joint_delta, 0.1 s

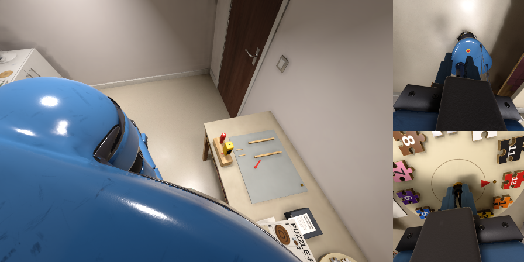R joints 76 29 44 0 -74 -119, 199 -704 57, 0 0 -100, 68 -73 0, 15. L joints 61 -8 121 0 -113 -22, 218 473 203, 0 0 -100, 64 -77 0, 26. Torso joints 837. Base. Camera 87 40 948, 45 27 -85, 52 -86 0

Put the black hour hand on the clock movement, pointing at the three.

R499511465501521500491 L495498506499497504500 B500500500
